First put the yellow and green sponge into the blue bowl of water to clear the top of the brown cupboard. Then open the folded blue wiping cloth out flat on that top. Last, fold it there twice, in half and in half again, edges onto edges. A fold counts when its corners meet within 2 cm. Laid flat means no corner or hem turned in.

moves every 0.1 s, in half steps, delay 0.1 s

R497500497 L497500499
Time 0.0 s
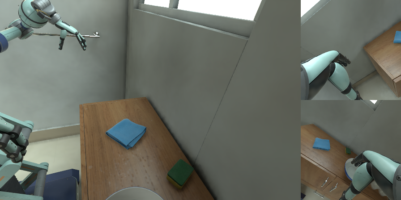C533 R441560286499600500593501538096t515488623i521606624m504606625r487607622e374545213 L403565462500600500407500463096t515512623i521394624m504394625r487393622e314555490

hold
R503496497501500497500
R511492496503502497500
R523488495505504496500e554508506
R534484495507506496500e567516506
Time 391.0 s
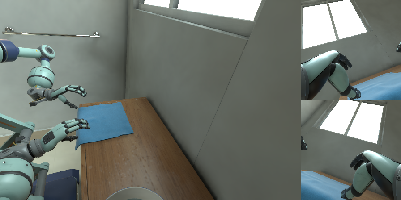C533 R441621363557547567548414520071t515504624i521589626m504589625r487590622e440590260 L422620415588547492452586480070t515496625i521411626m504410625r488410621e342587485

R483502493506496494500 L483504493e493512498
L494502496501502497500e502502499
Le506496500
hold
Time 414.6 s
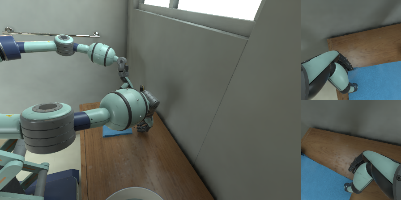C533 R499627387435573521575558531037t515521624i521573625m504573625r488573622e453563308 L478626442469573440424442469036t515479624i521427625m504427625r487426622e389562461

R500466500501498483500e496480514 L500468500511504488500r500501500e508486487
R496452493500496475500 L492454501517504482500e489464506
R491440484502496466500 L485444499522504476500
R481448468502496466500 L471448501523504474500
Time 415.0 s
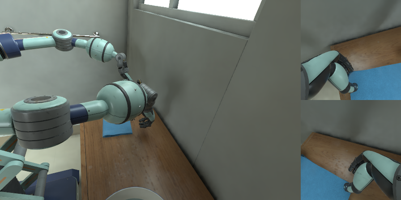C533 R500620387445581520582547534037t515521624i521573625m504573625r488573622e452557305 L479619443475582448418453466036t515479624i521427625m504427625r487427622e387556463

R470460453504498467500 L460462498521502474500
R462466441504498467500 L449468498519502473500
R455464432504498465500 L440466496521502472500
R452462429504498465500 L436464497521504472500
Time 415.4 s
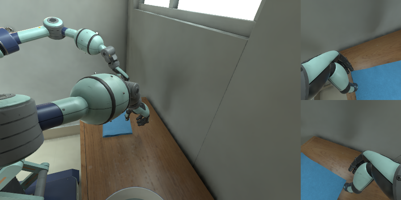C533 R495612377467592521590524536037t515521624i521573625m504573625r488573622e450545286 L471612443491592462411476462036t515479624i521427625m504427625r487427622e373544472

R453464431502498468500 L438466497519504475500e446486528
R461472443502498474500 L449472498516502478500e459504524
R471480461503498482500 L463480497512500484500e475506514
R484490478501500491500 L479492499506500492500e495504504
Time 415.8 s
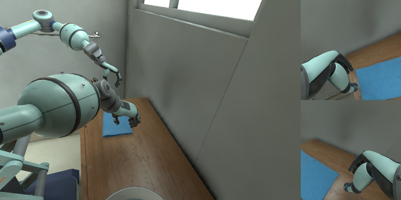C533 R487605364488596524593502538037t515521624i521573625m504573625r488573622e443538267 L460605443508596475408498462036t515479624i521427625m504427625r487427622e358538479

R493496492499500496500
R497500499
hold
L496498499
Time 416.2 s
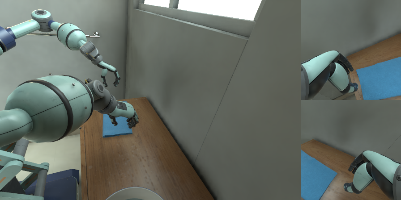C533 R486605363491597524593500538037t515521624i521573625m504573625r488573622e441538263 L459605444510597476408500462036t515479624i521427625m504427625r487427622e355538480

hold
hold
L496498499
hold
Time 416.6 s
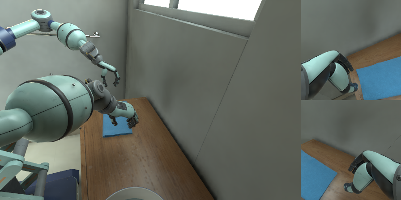C533 R486605363490597524593500538037t515521624i521573625m504573625r488573622e441538263 L459605444510597476408500462036t515479624i521427625m504427625r487427622e355538480

hold
R495498497
hold
hold
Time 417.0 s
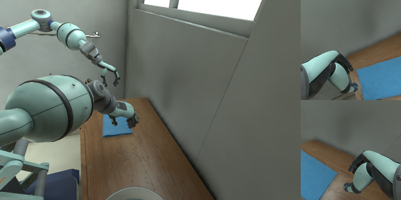C533 R486605363490597524593500538037t515521624i521573625m504573625r488573622e441538263 L458605444510597476408500462036t515479624i521427625m504427625r487427622e355538481

R498508513501500496500t500499500i500501500m500501500r500501500 L508506491503500497500t500501500i500499500m500499500r500499500
R498520528501500491500t500495500i500504500m500504500r500505500 L520518485506500492500t500505500i500495500m500496500r500495500
R500534544502500487500t500492500i500508500m500508500r500508500e529518556 L537530478509500489500t500508500i500492500m500492500r500492500
R501542556503500484500t500490500i500510500m500510500r500510500e533526569 L546538475510500484500t500510500i500490500m500490500r500490500
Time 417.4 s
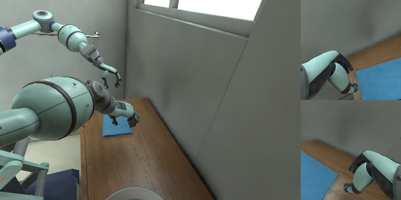C533 R486607366494597525592496538042t515519624i521575625m504575625r488576622e443539265 L462607442513597479408504462042t515481624i521424625m504425625r487424622e357539480

R502548565504500480500t500489500i500511500m500511500r500511500e535538575 L553544468511500482500t500511500i500490500m500489500r500489500
R502548565504502480500t500490500i500509500m500509500r500509500e533548576 L553546468511500482500t500510500i500491500m500491500r500491500
R499546563506502479500r500506500e529550577 L549542470511500482500
R499544555504500480500 L540538474511500482500
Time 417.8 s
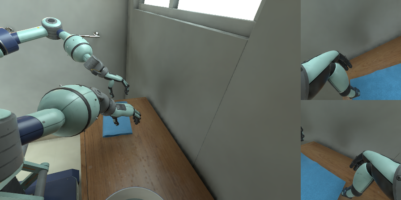C533 R488617380508596527591482537067t515506624i521588626m504588625r488588622e449545277 L474616436525596486409518463066t515494624i521412625m504412626r487412622e369545475

R497544537502500487500 L526540483
R497544522502500493500 L513542489503500495500
R499538509 L504536494e526528483
R498530501 L499526498e522520484
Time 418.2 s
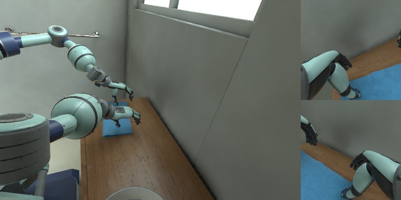C533 R488627388516595529589474537070t515504624i521589625m504589625r488590622e452554287 L480625433531595490410526464070t515496624i521411625m504411626r487411622e376554472

R497522497 L497518499e517518488
R497516499 L496516499
R497508499 L496508499
hold
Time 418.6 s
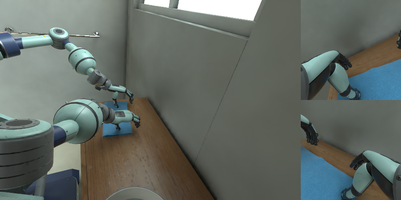C533 R488631388516594529589474537070t515504624i521589625m504589625r488590622e452558288 L480629433531594490411526464069t515496624i521411625m504411626r487411622e377557472

hold
hold
hold
hold
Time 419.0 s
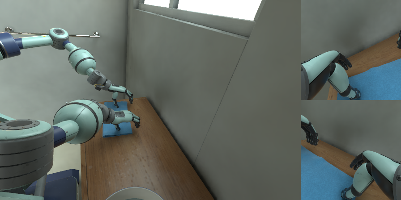C533 R488632388516594529589474537070t515505624i521589625m504589625r488590622e452558288 L480629433531595490410526464069t515495624i521411625m504411626r487411622e377557472

hold
hold
hold
Lt500502500
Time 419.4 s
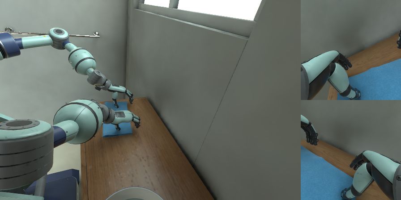C533 R488632388516594529589474537070t515505624i521589625m504589625r488590622e452558288 L480629433531595490410526464069t515495624i521411625m504411626r487411622e377557472

hold
Rt499499501
hold
Rt499499500
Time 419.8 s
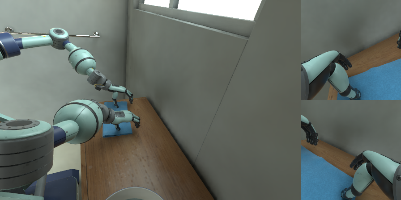C533 R488631388516594529589474537070t515505625i521589625m504589625r488590622e452558288 L480629433531595490410526464069t515495624i521411625m504411626r487411622e377557472

hold
hold
R495502504 L492502502
R490502509 L485502507
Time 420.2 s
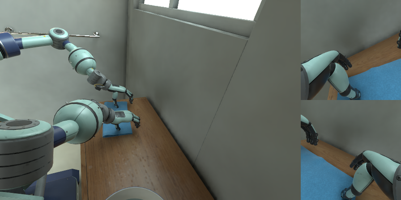C533 R488631388516594529589474537070t515505625i521589625m504589625r488590622e452558288 L480629433531595490410526464069t515495624i521411625m504411626r487411622e377557472

R485500513 L476502512t500502500
R481500519 L471502516
R478500524t501498500e503506537 L468500519
R476500524e503502541 L466502519t498503500
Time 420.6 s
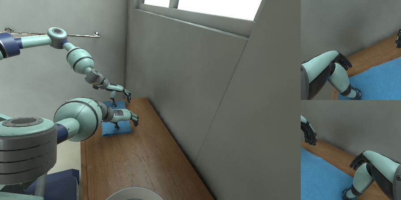C533 R486632391516595529589474537069t514505624i521589625m504589625r488590622e453559290 L476629436531594490411526464069t517495625i521411625m504411626r487411622e374557474

R474500525e503510541 L462502520t497503500
R473502528t502498500e502512539 L462502520
R475500527 L462500520
R476502524 L464502520t497502500
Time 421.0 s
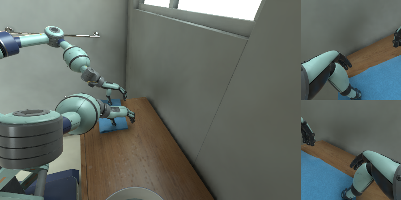C533 R481632396516595529589474537070t514504624i521589625m504589625r488590622e453558296 L469630440531594490411526463070t516496625i521411625m504411626r487411622e367557479

R478500522 L467502521t497502499
R480500521 L470502518t497502499
R483500518 L475502514t497502499
R487498513 L480500509
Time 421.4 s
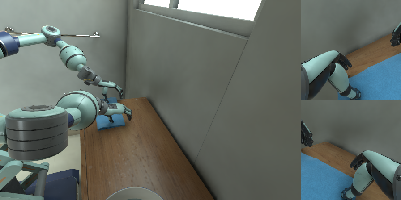C533 R477631401516595529589474537070t515504625i521589625m504589625r488590622e453559300 L463630444531594490411526463070t515496624i521411625m504411626r487411622e360558482

R493482504 L487492504503506497500t497502500
R497462497 L491482499509514495500e500492500
R503450489 L494468494514522491500e501482497
R505452484500498500500t500501500e498472486 L494458494515528487500t500499500
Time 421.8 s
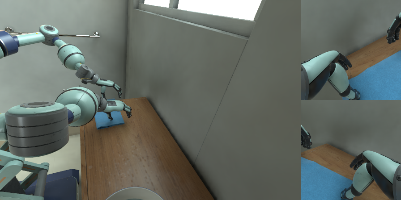C533 R477627401516595529589474537071t516503625i521589625m504589625r488590622e453557301 L461627445533594492409529471072t513498624i521411625m504411626r487411622e356557484

R508470479501488497500e498486475 L491462497514528485500t502498500
R510480480500476494500t499501500e498492463 L490470501511528482500
R514492472500468494500e497500453 L487484506508528479500t502499500
R520494464502466493500e495504447 L483490507505528475500
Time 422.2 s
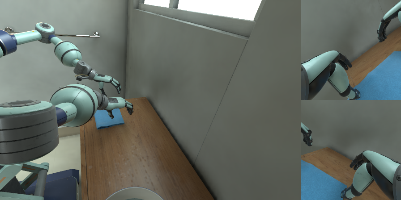C533 R479621397515594531584472547070t515504624i521589625m504589625r488590622e452552294 L460620445543590493410543493070t514496624i521411625m504411626r487411622e350555486

R521492460501464491500e494502447 L482490510504528473500
R521492460501464491500e492496456 L482494510502526474500
R519492462502466493500 L483494512502524474500
R516494465502468493500 L485496511503524476500
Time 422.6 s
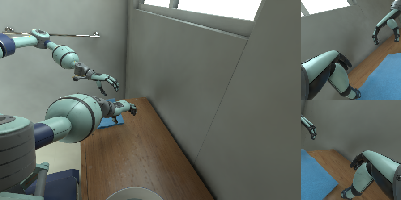C533 R484620390512593535567466566070t515504624i521589625m504589625r488590622e450551281 L457618447557581486420558511070t515496624i521411625m504411626r487411622e338566489

R515494470502472493500 L486496509504522480500
R511496475501478496500 L490498507503516484500
R512494477501480496500 L491498505501514485500
R510494480501480496500 L491500505501514485500
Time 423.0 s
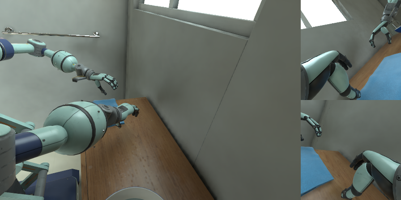C533 R487619384508592538551463577070t515504624i521589625m504589625r488590622e448548274 L455618449565573480431568524070t515496624i521411625m504411626r487411622e329580489

R512494477501478496500 L490502507501516485500
R512494473501476496500 L491502511503518482500
R515494470500474494500 L490504514500520481500
R517494467500470494500 L487508519494522481500
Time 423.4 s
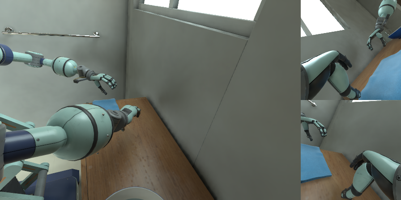C533 R490618379505591540536461584070t515504624i521589625m504589625r488590622e447544273 L454618450570566472443575533070t515496624i521411625m504411626r487411622e324597484

R520492464500466494500 L485512524488526481500
R519492462501464491500e511518522 L485516524485528480500
R519492462501464491500e514534518 L486518523483528480500
R519494462500466494500e515542520 L486522523483528480500
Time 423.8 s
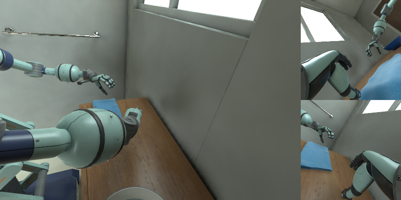C533 R494616372500591542512458590070t515504624i521589625m504589625r488590622e447543273 L451621455572552454461585535070t515496624i521411625m504411626r487411622e326611476

R518494465500468494500e515540527 L487522525483528480500
R512496473501474496500e514538529 L487524525486528482500
R507494481501482496500e513532527 L488520523486526483500
L490514516490520489500
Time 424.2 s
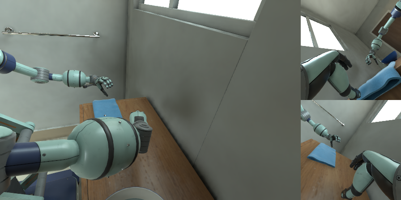C533 R498615366495591542490458590070t515504624i521589625m504589625r488590622e448548274 L448626460567535435481593531070t515496624i521411625m504411626r487411622e337617471

L492508507494514494500
R495498497
L496498499499502498500
hold
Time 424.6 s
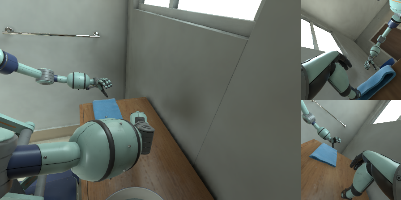C533 R499615365495591542489458590070t515504624i521589625m504589625r488590622e448549274 L447628461563529428488595528070t515496624i521411625m504411626r487411622e346617468

hold
hold
hold
L497496497
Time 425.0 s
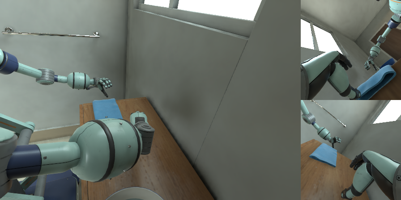C533 R499615365495591542489458590070t515504624i521589625m504589625r488590622e448549274 L447628462563529428489595528070t515496624i521411625m504411626r487411622e346617468

hold
L497498497
hold
L497498497
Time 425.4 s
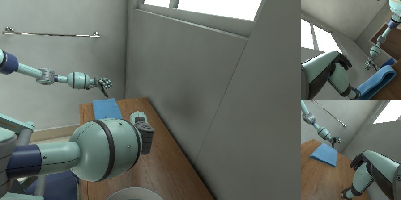C533 R499615365495591542489458590070t515504624i521589625m504589625r488590622e448549274 L447628462563529428489595528070t515496624i521411625m504411626r487411622e346617468

hold
hold
hold
hold
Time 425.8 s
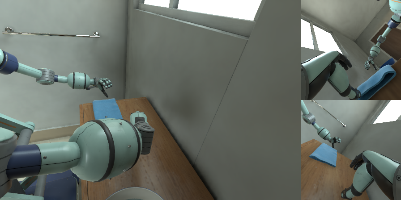C533 R499615365495591542489458590070t515504624i521589625m504589625r488590622e448549274 L448628462563529428489595528070t515496624i521411625m504411626r487411622e347617468

hold
hold
hold
hold
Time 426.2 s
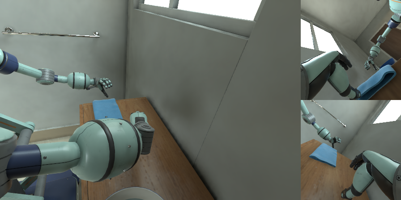C533 R499615365495591542489458590070t515504624i521589625m504589625r488590622e448549274 L448628462563529428489595528070t515496624i521411625m504411626r487411622e347617468

hold
L497500497
L497512490
L497528484
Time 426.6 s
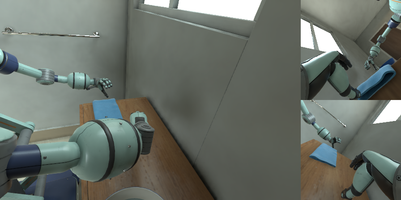C533 R499615365495591542489458590070t515504624i521589625m504589625r488590622e448549274 L448628461563529428489595528070t515496624i521411625m504411626r487411622e347617468

L498536480
L498536475
L503526470
L505516465
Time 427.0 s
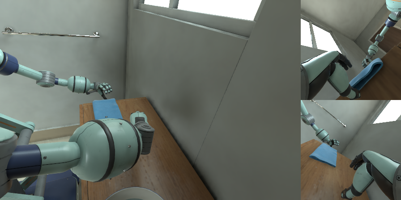C533 R499615365495591542489458590070t515504624i521589625m504589625r488590622e448549274 L448636457563529428489595528070t515496624i521411625m504411626r487411622e348620465

L505510465
L504508467
L501502479
hold
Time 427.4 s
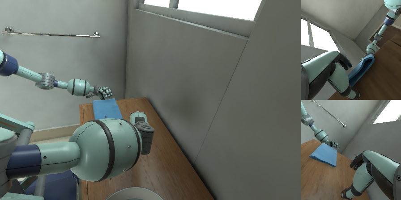C533 R499615365495591542489458590070t515504624i521589625m504589625r488590622e448549274 L450639451563529428488595528070t515496624i521411625m504411626r487411622e348622462

hold
hold
hold
hold
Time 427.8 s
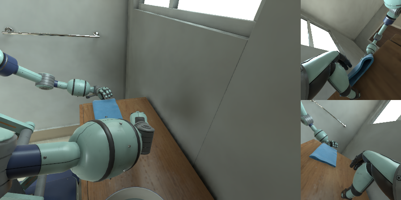C533 R499615365495591542489458590070t515504624i521589625m504589625r488590622e448549274 L450639450563529428488595528070t515496624i521411625m504411626r487411622e348623462

L497496490
L499494484
L498488486
L498482492
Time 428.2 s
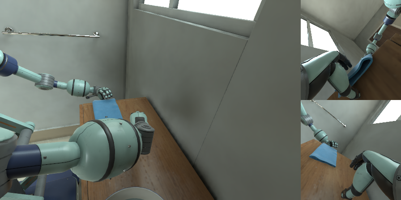C533 R499615365495591542489458590070t515504624i521589625m504589625r488590622e448549274 L451638449563529428488595528070t515496624i521411625m504411626r487411622e348623462

L496482499
L496484501
L494484502
L493482504
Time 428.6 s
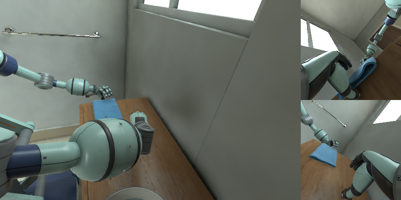C533 R499615365495591542489458590070t515504624i521589625m504589625r488590622e448549274 L451635449563529428488595528070t515496624i521411625m504411626r487411622e346623463

L492482507
L492480509
L494478506
L497476503
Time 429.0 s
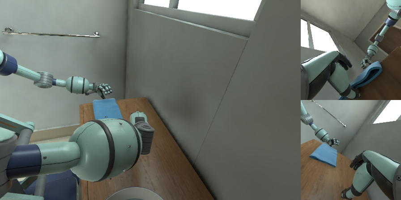C533 R499615365495591542489458590070t515504624i521589625m504589625r488590622e448549274 L450631451563529428488595528070t515496624i521411625m504411626r487411622e345622465

L501476502
L504476501
L510480499
L514482498
